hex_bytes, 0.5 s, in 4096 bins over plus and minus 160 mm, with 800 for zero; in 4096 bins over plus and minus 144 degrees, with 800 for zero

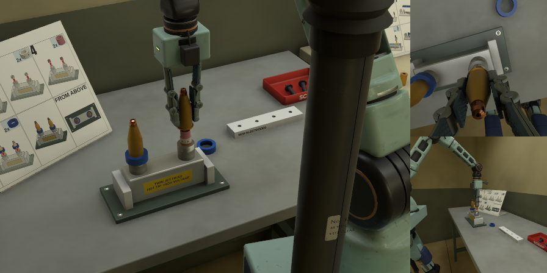R -54 590 976, 0 100 -1, 91 1 42, 30. Base. Camera 775, -1 55 83, 100 2 0

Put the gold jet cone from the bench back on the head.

7FA8008F5800800800D9D800800800
